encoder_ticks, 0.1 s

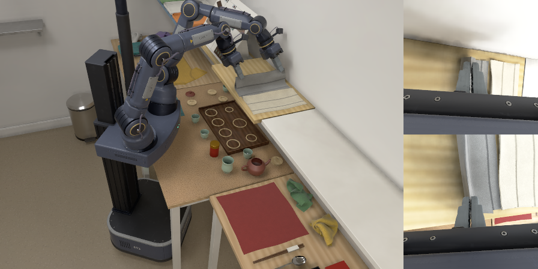R joints -49 32 6 75 -37 71 21, 460 100 1263, 48 6 -88, 56 -79 26, 2. L joints -11 21 -3 74 -20 51 51, 622 222 1262, 60 -8 -80, 51 -72 46, 2. Torso joints 594. Base. Camera 608 -1157 1993, -18 74 -65, 96 27 3
1491,2410,2111,2904,1622,2861,2289,2,1925,2283,2013,2889,1825,2629,2631,2,594,0,0,2048

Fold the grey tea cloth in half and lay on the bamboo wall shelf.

1476,2419,2108,2923,1612,2846,2317,0,1937,2278,2011,2908,1831,2625,2619,0,594,0,0,2048
